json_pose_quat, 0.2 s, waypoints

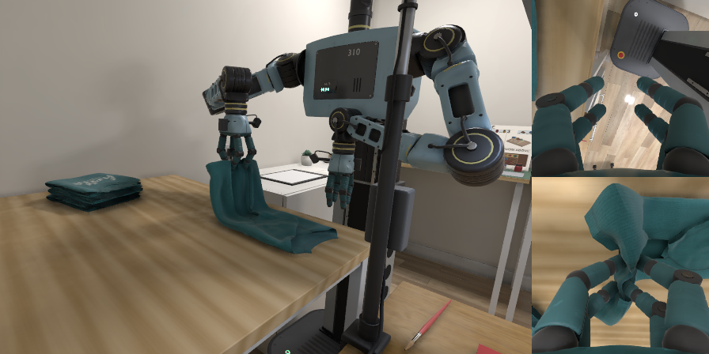R 376 -150 980, 0 -1 -100, -7 100 -1, 2, tips 19 2 128, 19 20 129, -19 8 131, -19 -9 130. L 167 55 887, 0 0 -100, -94 -34 0, 35, tips 19 26 131, 19 -26 131, -19 -25 131, -19 25 131. Base. Camera 863 480 1114, -68 -71 -21, -73 69 4
{"right": {"position": [0.376, -0.150, 0.980], "rotation": [0.002, 0.033, -0.999, 0.003], "gripper": 0.002, "thumb": [0.019, 0.002, 0.128], "index": [0.019, 0.020, 0.129], "middle": [-0.019, 0.008, 0.131], "ring": [-0.019, -0.009, 0.130]}, "left": {"position": [0.167, 0.055, 0.887], "rotation": [0.000, -0.819, 0.574, 0.000], "gripper": 0.035, "thumb": [0.019, 0.026, 0.131], "index": [0.019, -0.026, 0.131], "middle": [-0.019, -0.025, 0.131], "ring": [-0.019, 0.025, 0.131]}, "base": [0.000, 0.000, 0.000]}

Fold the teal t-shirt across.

{"right": {"position": [0.376, -0.127, 0.991], "rotation": [0.003, 0.034, -0.999, 0.002], "gripper": 0.000, "thumb": [0.018, 0.023, 0.113], "index": [0.019, -0.016, 0.109], "middle": [-0.019, -0.033, 0.099], "ring": [-0.019, 0.030, 0.102]}, "left": {"position": [0.167, 0.054, 0.887], "ring": [-0.019, 0.026, 0.131]}}
